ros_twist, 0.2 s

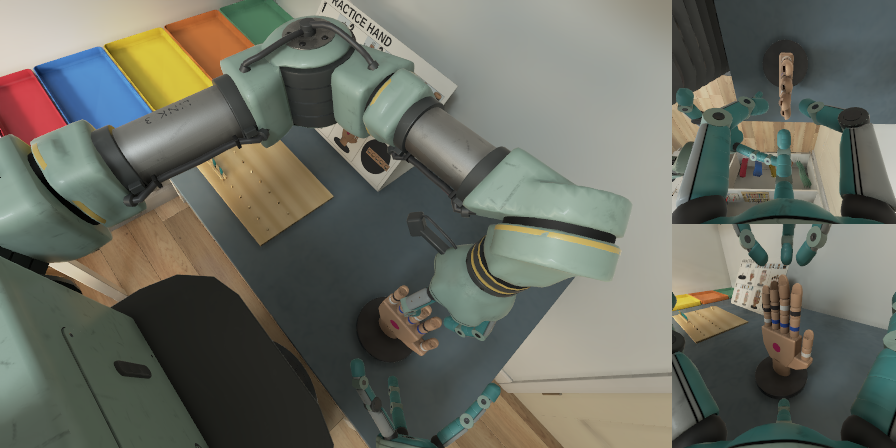R 357 -147 164, 76 64 0, 56 -66 -50, 142, tips 0 -109 127, 96 55 129, -96 55 129. L 416 -96 253, 0 0 -100, 86 52 0, 41, tips 0 28 146, 25 -15 147, -25 -14 147. Base. Camera 199 -54 690, 38 29 -88, 75 -65 11

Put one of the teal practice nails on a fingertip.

right_twist: {linear: {x: 0.000, y: 0.000, z: 0.000}, angular: {x: 0.00, y: 0.00, z: 0.00}}
right_gripper: {position: 0.142}
right_thumb: {thumb_x: 0.000, thumb_y: 0.000, thumb_z: 0.000}
right_index: {index_x: 0.000, index_y: 0.000, index_z: 0.000}
right_middle: {middle_x: 0.000, middle_y: 0.000, middle_z: 0.000}
left_twist: {linear: {x: 0.000, y: 0.000, z: 0.000}, angular: {x: 0.00, y: 0.00, z: 0.00}}
left_gripper: {position: 0.032}
left_thumb: {thumb_x: 0.000, thumb_y: -0.016, thumb_z: 0.000}
left_index: {index_x: -0.015, index_y: 0.008, index_z: 0.000}
left_middle: {middle_x: 0.011, middle_y: 0.006, middle_z: 0.000}
cmd_vel: {linear: {x: 0.000, y: 0.000}, angular: {z: 0.00}}
